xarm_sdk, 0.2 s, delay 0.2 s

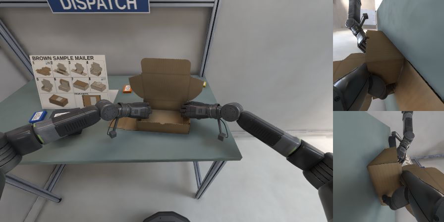R 552 -111 32, 66 22 -72, -8 97 22, 17, tips 18 31 123, 21 64 125, 4 62 124, -12 59 121, -27 62 109. L 576 101 20, 74 -13 -66, 16 99 -2, 0, tips 16 -33 122, 21 -46 124, 5 -45 122, -12 -45 120, -28 -49 109. Base. Head -1 42. Camera 88 0 508, 72 -1 -70, -1 -100 0
right.set_servo_cartesian([551.8, -110.5, 32.2, 162.6, 41.4, 172.9])
right.set_gripper_position(151)
right.move_thumb(17.5, 31.0, 123.5)
right.move_index(21.2, 64.2, 125.3)
right.move_middle(4.2, 61.9, 124.5)
right.move_ring(-12.4, 59.3, 121.0)
right.move_little(-27.2, 61.6, 109.0)
left.set_servo_cartesian([575.8, 100.6, 19.9, -178.5, 48.7, 171.8])
left.set_gripper_position(0)
left.move_thumb(15.7, -33.3, 122.4)
left.move_index(21.2, -46.3, 124.3)
left.move_middle(4.8, -45.4, 122.1)
left.move_ring(-11.8, -45.2, 119.9)
left.move_little(-27.7, -49.3, 108.8)
base.move(0.0, 0.0, 0.0)
head.move(-0.8, 42.1)

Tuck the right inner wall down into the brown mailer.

right.set_servo_cartesian([554.1, -112.2, 14.6, 170.4, 43.3, 174.2])
right.set_gripper_position(0)
right.move_thumb(18.6, 57.5, 113.6)
right.move_index(20.4, 49.3, 120.4)
right.move_middle(4.7, 56.2, 121.7)
right.move_ring(-12.3, 57.0, 120.2)
right.move_little(-27.1, 61.5, 109.0)
left.set_servo_cartesian([572.1, 98.6, 5.3, -178.1, 49.2, 171.3])
left.set_gripper_position(2)
left.move_thumb(18.6, -56.4, 113.5)
left.move_index(18.8, -32.8, 118.1)
left.move_middle(4.9, -43.1, 120.9)
left.move_ring(-11.7, -45.0, 119.8)
left.move_little(-27.7, -49.2, 108.7)
base.move(0.1, 0.1, 0.0)
head.move(-0.9, 42.1)
